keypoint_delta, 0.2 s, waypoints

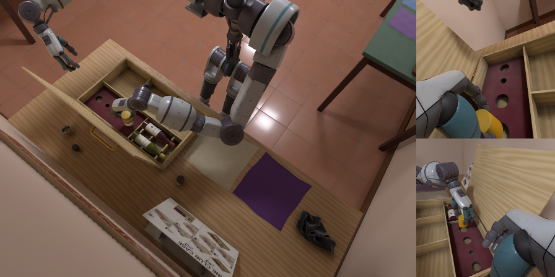R -571 1113 888, 41 91 10, 23 0 -97, 60, tips 21 18 153, 30 98 155, 6 98 155. L -325 1271 676, 0 100 0, 99 0 -12, 38, tips 22 -28 153, 30 -85 155, 5 -87 154. Base. Camera 2197, 7 91 40, 100 -8 0

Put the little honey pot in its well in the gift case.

R500500500t500500500i500500500m500499500 L500505502485500500514500497t502483497i500511498m500505499 B500500500
